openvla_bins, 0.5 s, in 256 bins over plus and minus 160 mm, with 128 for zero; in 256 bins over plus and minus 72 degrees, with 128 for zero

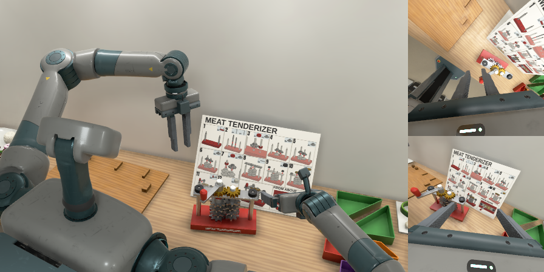R 246 174 1422, -15 -2 99, 99 -7 15, 128. L -72 26 1469, 5 88 47, 84 -29 46, 34. Base. Camera 1169, 2 -82 -57

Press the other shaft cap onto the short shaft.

128 128 126 128 128 128 255 125 128 127 128 128 128 67 128 128 128
